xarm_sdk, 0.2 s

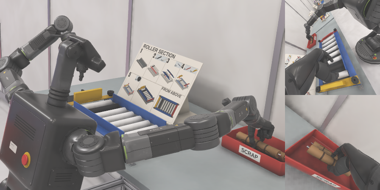R 789 -275 874, 13 0 -99, 99 -1 13, 14, tips 15 27 124, 16 68 125, 6 45 63, -10 42 56, -22 42 51. L 375 370 1018, 0 0 -100, -16 99 0, 26, tips 15 -18 125, 15 -75 126, 6 -43 74, -10 -40 66, -21 -39 60. Base. Camera -552 -1223 1598, 59 73 -33, 79 -61 6
right.set_servo_cartesian([788.9, -275.0, 873.8, 172.6, 0.2, 89.5])
right.set_gripper_position(124)
right.move_thumb(15.1, 27.2, 124.3)
right.move_index(15.7, 67.7, 125.3)
right.move_middle(6.4, 44.7, 63.1)
right.move_ring(-10.0, 42.0, 56.4)
right.move_little(-21.8, 41.8, 51.0)
left.set_servo_cartesian([374.6, 369.5, 1017.7, 179.7, 0.1, -170.7])
left.set_gripper_position(231)
left.move_thumb(15.1, -18.3, 124.6)
left.move_index(14.8, -75.1, 125.6)
left.move_middle(5.8, -43.5, 74.3)
left.move_ring(-9.7, -39.9, 66.4)
left.move_little(-21.4, -39.2, 59.5)
base.move(0.0, 0.0, 0.0)

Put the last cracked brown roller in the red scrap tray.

right.set_servo_cartesian([788.1, -275.4, 851.8, 172.2, 0.1, 89.4])
right.set_gripper_position(3)
right.move_thumb(16.2, 41.3, 120.6)
right.move_index(17.4, 54.0, 121.4)
right.move_middle(6.4, 44.8, 63.1)
right.move_ring(-10.1, 42.1, 56.3)
right.move_little(-21.4, 41.8, 50.9)
left.set_servo_cartesian([373.9, 369.1, 1018.3, 179.8, 0.2, -170.7])
left.set_gripper_position(233)
left.move_thumb(15.4, -18.2, 124.6)
left.move_index(14.6, -74.7, 125.5)
left.move_middle(6.2, -43.6, 74.1)
left.move_ring(-9.8, -40.7, 66.0)
left.move_little(-21.2, -39.2, 59.0)
base.move(-0.1, 0.2, 0.0)
